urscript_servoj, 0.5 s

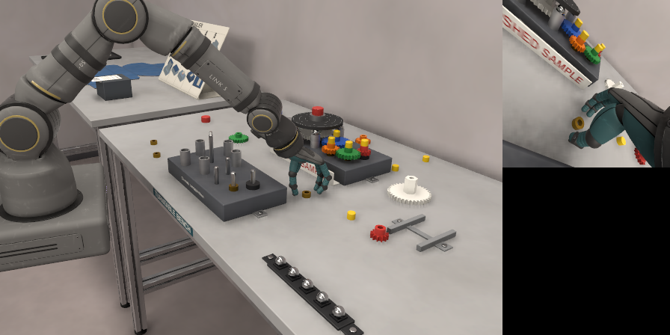R joints 6 38 -2 95 29 12 -34, 601 -43 18, 0 0 -100, 100 0 0, 41, tips 13 13 105, 18 65 105, 3 66 105. Torso joints 505. Base. Camera 205 -860 457, 28 87 -40, 95 -31 0
servoj([0.1016, 0.6611, -0.0352, 1.6574, 0.5057, 0.2017, -0.5882])
rq_move(126)
set_thumb([0.013, 0.013, 0.105])
set_index([0.018, 0.065, 0.105])
set_middle([0.003, 0.066, 0.105])
set_torso([0.505])
set_base([0.000, 0.000, 0.0000])

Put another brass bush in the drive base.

servoj([0.1132, 0.6715, -0.0227, 1.6557, 0.5083, 0.1897, -0.5976])
rq_move(147)
set_thumb([0.013, 0.019, 0.105])
set_index([0.018, 0.060, 0.105])
set_middle([0.003, 0.061, 0.105])
